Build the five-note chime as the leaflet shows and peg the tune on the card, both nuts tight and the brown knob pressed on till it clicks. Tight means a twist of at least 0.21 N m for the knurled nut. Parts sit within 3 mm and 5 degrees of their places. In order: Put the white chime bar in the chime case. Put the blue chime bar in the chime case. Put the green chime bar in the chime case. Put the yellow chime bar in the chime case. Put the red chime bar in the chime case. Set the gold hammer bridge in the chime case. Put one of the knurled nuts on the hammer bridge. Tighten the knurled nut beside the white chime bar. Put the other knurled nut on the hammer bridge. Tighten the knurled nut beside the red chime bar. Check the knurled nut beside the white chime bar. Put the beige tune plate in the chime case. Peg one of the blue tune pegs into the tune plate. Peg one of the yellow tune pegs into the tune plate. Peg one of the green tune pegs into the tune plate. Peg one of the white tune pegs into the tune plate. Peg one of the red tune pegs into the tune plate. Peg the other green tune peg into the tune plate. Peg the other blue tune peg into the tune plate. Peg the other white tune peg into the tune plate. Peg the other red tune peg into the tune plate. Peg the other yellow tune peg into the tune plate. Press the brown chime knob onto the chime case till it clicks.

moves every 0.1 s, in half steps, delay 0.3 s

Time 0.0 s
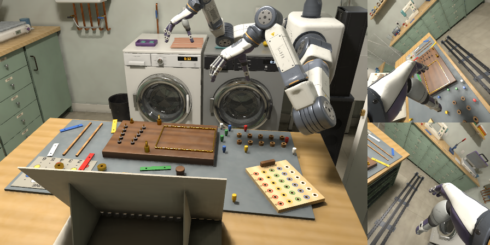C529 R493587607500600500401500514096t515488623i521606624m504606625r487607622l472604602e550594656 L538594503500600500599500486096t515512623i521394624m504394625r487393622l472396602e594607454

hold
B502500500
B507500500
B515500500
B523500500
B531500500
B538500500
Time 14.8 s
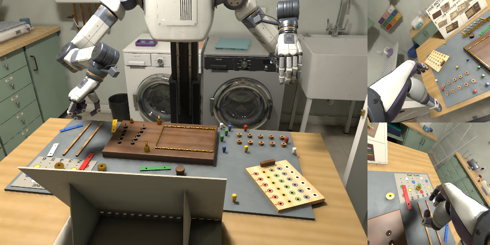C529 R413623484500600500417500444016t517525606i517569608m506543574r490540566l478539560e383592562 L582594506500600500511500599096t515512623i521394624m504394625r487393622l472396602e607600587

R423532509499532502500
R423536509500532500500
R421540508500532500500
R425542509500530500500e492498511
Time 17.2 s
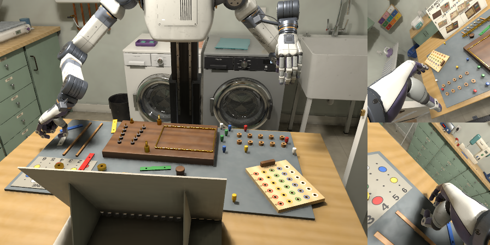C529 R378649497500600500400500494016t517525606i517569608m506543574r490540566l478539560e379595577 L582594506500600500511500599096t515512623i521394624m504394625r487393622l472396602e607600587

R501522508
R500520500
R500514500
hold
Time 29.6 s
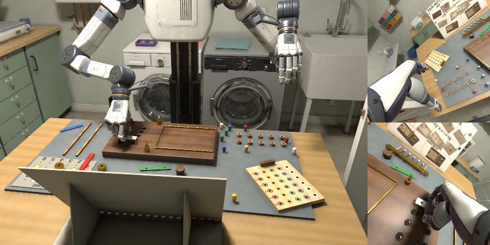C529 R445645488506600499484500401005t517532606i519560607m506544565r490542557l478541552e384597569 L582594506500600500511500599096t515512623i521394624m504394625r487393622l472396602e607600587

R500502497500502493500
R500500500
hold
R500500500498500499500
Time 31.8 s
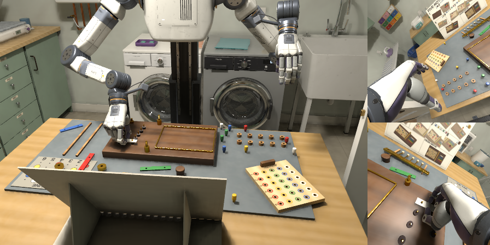C529 R446648487516599498481501402005t518532606i519560607m506544565r490542557l478541552e383598572 L582594506500600500511500599096t515512623i521394624m504394625r487393622l472396602e607600587

Rt499500500i500499500
Rt500498501i500502500
Rt500495500i500505500
Rt500494500i499508500m500500502r500500502l500500502
Rt500496500m500499505r500500503
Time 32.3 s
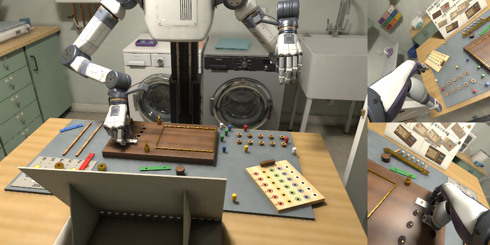C529 R446648487516599498481501402005t517532606i519560607m506544565r490542557l478541552e383598572 L582594506500600500511500599096t515512623i521394624m504394625r487393622l472396602e607600587

Rm500500506r500499504l501497503
Ri499501500m500500506r500500504l501498503
Rm500500505l501499503
Rr500500502l500500502
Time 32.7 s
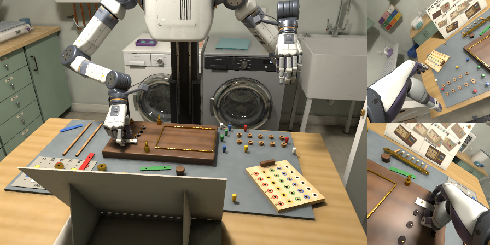C529 R446648487516599498481501402015t517526606i518567607m506544567r490542559l478541554e383598572 L582594506500600500511500599096t515512623i521394624m504394625r487393622l472396602e607600587

Rr500500502l500500502
Rl500500502
Rr500500502
R500498500r500499501l500500501
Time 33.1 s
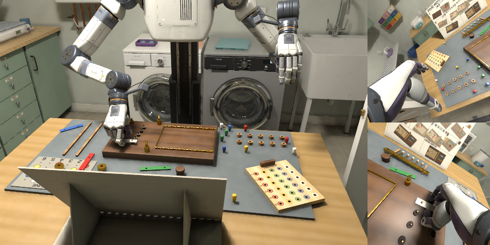C529 R446648487516599498481501402015t517526606i517568607m506544574r490541564l479539558e383598572 L582594506500600500511500599096t515512623i521394624m504394625r487393622l472396602e607600587

R502488501501498506500
R502478501502496511500r500499501
R502464501501494516500
R495458504502492518500
R471462517502486518500
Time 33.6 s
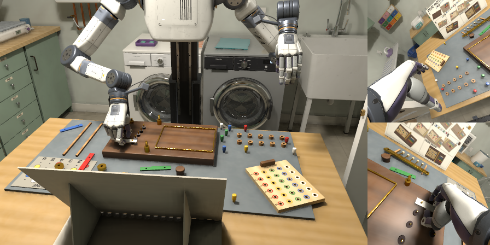C529 R446647487514599498482501402015t517526606i517568607m506544574r490541565l478539559e383597572 L582594506500600500511500599096t515512623i521394624m504394625r487393622l472396602e607600587

R445476533502478514500
R426490546500476507500e424438549
R423498551499476502500
R422502553500476500500
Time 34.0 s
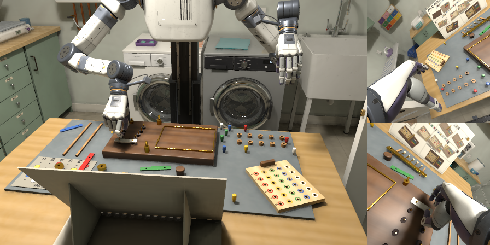C529 R442640490502600500490500401015t517526606i517568607m506544574r490540566l478539559e382595569 L582594505500600500511500599096t515512623i521394624m504394625r487393622l472396602e607600587

R427500549501476498500
R424500547501476498500
R420502544500476500500
R417504545500474500500
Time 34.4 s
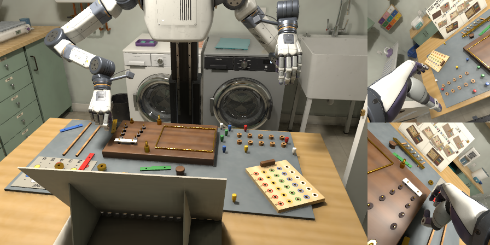C529 R426639500500600500507500400015t517526606i517568607m506544574r490540566l478539559e367582580 L581594506500600500511500599096t515512623i521394624m504394625r487393622l472396602e607600587

R421504547501474498500
R422502548501476498500
R426502551502476501500
R427502552500476500500
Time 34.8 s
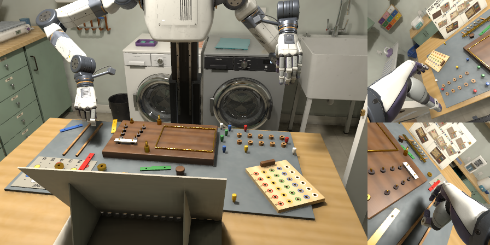C529 R411640509500600500524500403015t517526606i517568607m506544574r490540566l478539559e357564592 L582594506500600500511500599096t515512623i521394624m504394625r487393622l472396602e607600587

R428504550500476500500
R436510543500480500500
R446518535500484500500
R454526531500486500500
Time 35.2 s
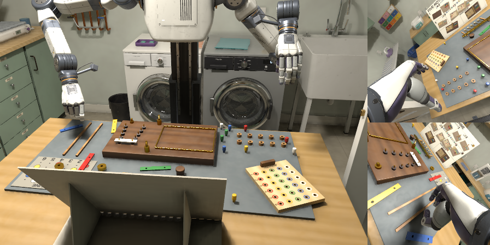C529 R396640519500600500540500408015t517526606i517568607m506544574r490540566l478539559e353547600 L582594506500600500511500599096t515512623i521394624m504394625r487393622l472396602e607600587

R464538524500488500500
R474550516500490500500
R484552513500492500500
R487542508500494500500
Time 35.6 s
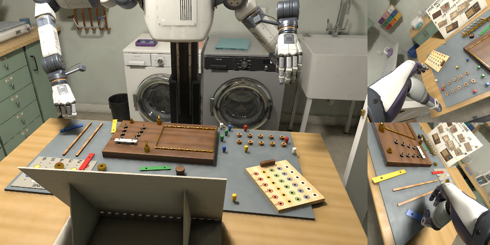C529 R385644526500600500550500413015t517526606i517568607m506544574r490540566l478539559e353540603 L582594506500600500511500599096t515512623i521394624m504394625r487393622l472396602e607600587

R491528506
R492516504
R498508503
R499504502
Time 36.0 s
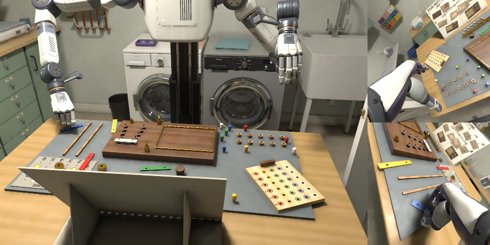C529 R382652528500600500554500416015t517526606i517568607m506544574r490540566l478539559e353545602 L582594506500600500511500599096t515512623i521394624m504394625r487393622l472396602e607600587

hold
hold
hold
R499502502
R500504503
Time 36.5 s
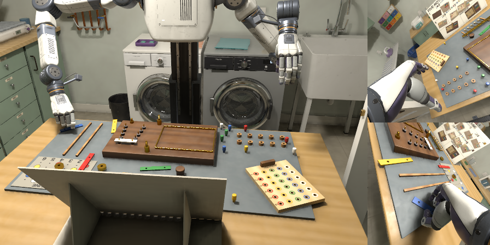C529 R381655529500600500554500416015t517526606i517568607m506544574r490540566l478539559e353547602 L582594506500600500511500599096t515512623i521394624m504394625r487393622l472396602e607600587

R500508503
R500510503
R499512502
R499512502
R499508502
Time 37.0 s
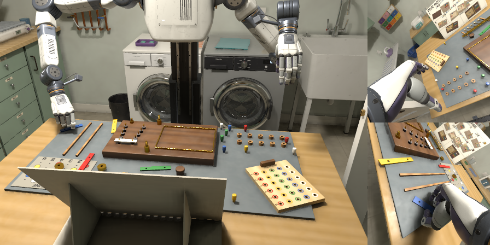C529 R381656529500600500554500416015t517526606i517568607m506544574r490540566l478539559e353547602 L582594506500600500511500599096t515512623i521394624m504394625r487393622l472396602e607600587

R502504501
R500502500
hold
hold
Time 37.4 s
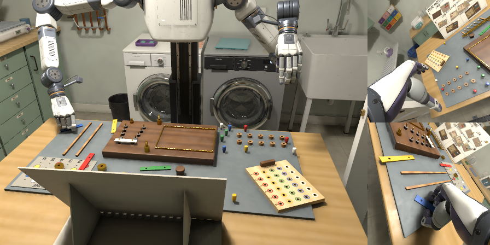C529 R381658530500600500554500416015t517526606i517568607m506544574r490540566l478539559e354549601 L582594506500600500511500599096t515512623i521394624m504394625r487393622l472396602e607600587

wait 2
R500502500
hold
R500502500
R500502500
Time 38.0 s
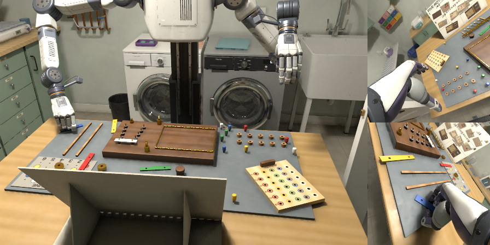C529 R381658530500600500554500416015t517526606i517568607m506544574r490540566l478539559e354549601 L582594506500600500511500599096t515512623i521394624m504394625r487393622l472396602e607600587

R500504500
hold
hold
Rt500505500i500496501
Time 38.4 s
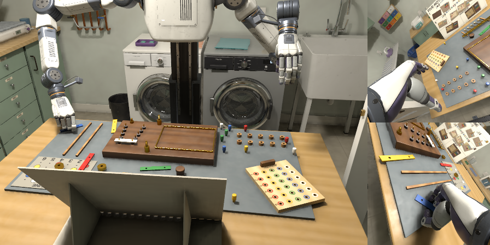C529 R381658530500600500554500416015t517526606i517568607m506544574r490540566l478539559e354549601 L582594506500600500511500599096t515512623i521394624m504394625r487393622l472396602e607600587

hold
Ri500496501
Rt500502500i500495500
hold
Rt500502500i500495500
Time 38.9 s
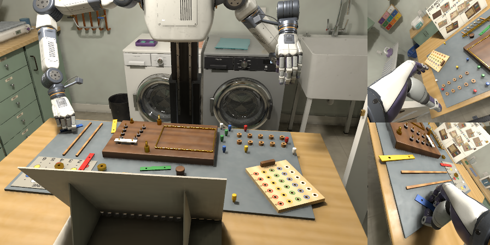C529 R381658529500600500554500416010t517529606i518565607m506544574r490540566l478539559e354550601 L582594506500600500511500599096t515512623i521394624m504394625r487393622l472396602e607600587

Rt500499500i500500501
Rt500500499i500498499m500500499r500500499
Rt501502498i501497498m500500497r500500497l501500497
hold
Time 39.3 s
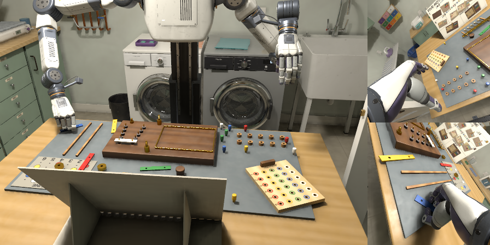C529 R381658529500600500554500416006t517531606i518561608m506544574r490540566l478539559e354550601 L582594506500600500511500599096t515512623i521394624m504394625r487393622l472396602e607600587

Rt500503499m500500497r500500497
R502502501i500496499m500500497r500500497l501501498
Rm500500497l500501498
Rm500500497r500500497l500500498
R500500500m500500497r500500497l500500498
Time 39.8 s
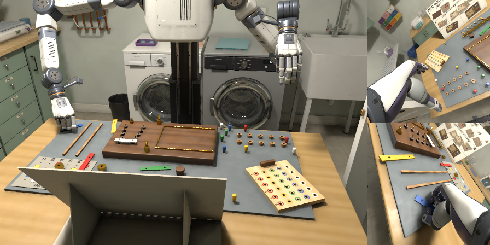C529 R381659530500600500554500416006t518532606i519561607m506544571r490540563l479539557e354550601 L582594506500600500511500599096t515512623i521394624m504394625r487393622l472396602e607600587

R501498498
R501492498m500501498r500501498l500501499
R501484498
R500480500
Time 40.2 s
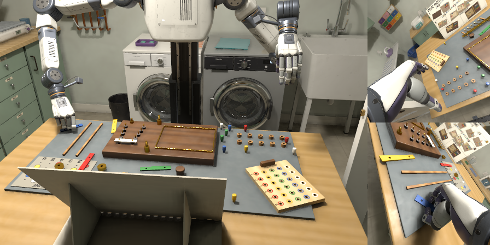C529 R381659530500600500554500416005t518532606i518561607m506544567r490540560l479540554e354549601 L582594506500600500511500599096t515512623i521394624m504394625r487393622l472396602e607600587

R500480500
R500478500m500500499r500501499l500501499
R501474498
R504466501500502500500
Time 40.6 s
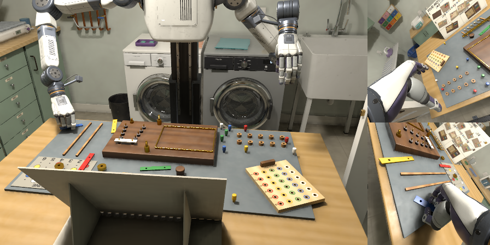C529 R381656529500600500554500416006t518532606i518561608m506545565r490541558l479540553e353547602 L582594506500600500511500599096t515512623i521394624m504394625r487393622l472396602e607600587

R507454500500504500500
R517444497501508498500
R528438488501510498500
R539448483501514498500
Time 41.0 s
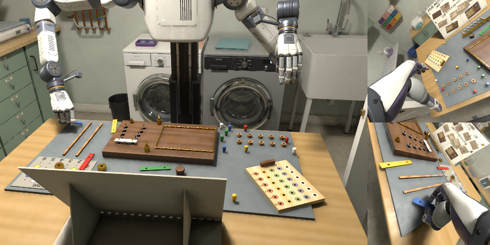C529 R381651529500600500554500416005t518532606i518561608m506545564r490542557l478541552e353543603 L582594506500600500511500599096t515512623i521394624m504394625r487393622l472396602e607600587

R545470478501514498500
R547490474501516498500t500503499i501495498r500501500
R553498469501518498500
R561496465500520497500
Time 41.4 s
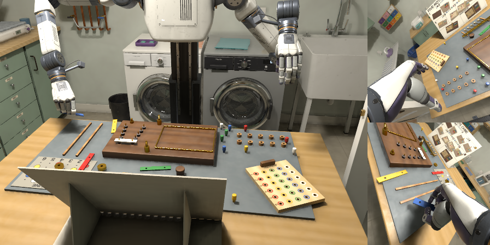C529 R386640528500600500548500412005t518532606i518560608m506545564r490542557l478541552e353536604 L582594506500600500511500599096t515512623i521394624m504394625r487393622l472396602e607600587

R569496460500522497500
R573496458500524497500
R574498457501524498500
R574498457500524497500
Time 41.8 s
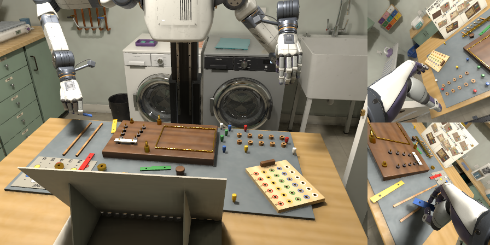C529 R395638523501600501539500408005t518532607i518560608m506545564r490542557l478541552e353542602 L582594506500600500511500599096t515512623i521394624m504394625r487393622l472396602e607600587

R576500458500522497500
R575502459500522497500e532588454
R575502459501522498500e538588449
R572502460501522498500e545586449
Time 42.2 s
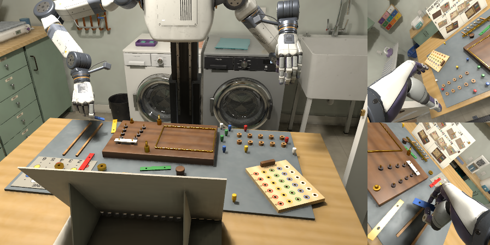C529 R412637513504600501522500402005t518532607i518560608m506545564r490543557l478541552e355558596 L582594506500600500511500599096t515512623i521394624m504394625r487393622l472396602e607600587

R574502461501522498500e552586446
R571500462498524499500e558578445
R567502464498522499500
R561510469501518498500
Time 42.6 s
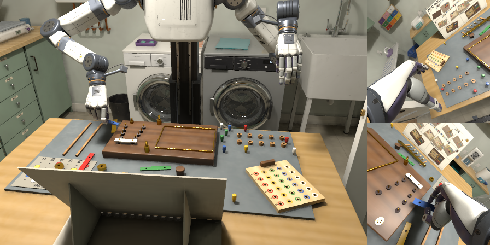C529 R426638505506600500507500400005t518532607i518560608m506545564r490543557l478541552e362576587 L582594506500600500511500599096t515512623i521394624m504394625r487393622l472396602e607600587

R550518474501514498500
R537522482500510497500
R525520488
R516516494500502497500
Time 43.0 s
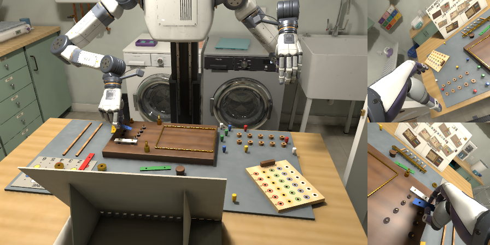C529 R439638499507600499493500400005t518532607i518560608m506545564r490543557l478541552e374590577 L582594506500600500511500599096t515512623i521394624m504394625r487393622l472396602e607600587

R508510496
R504504498500502500500
R503502500
hold
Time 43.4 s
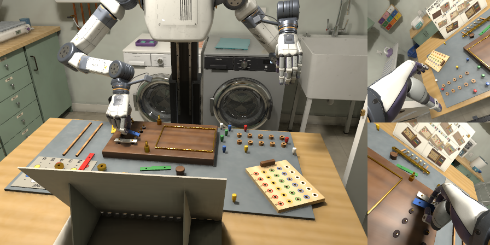C529 R446642495509600499487500401005t518532607i518560608m506545564r490543557l478541552e380595573 L582594506500600500511500599096t515512623i521394624m504394625r487393622l472396602e607600587

hold
hold
R500500500500500497500
R498500499499500494500
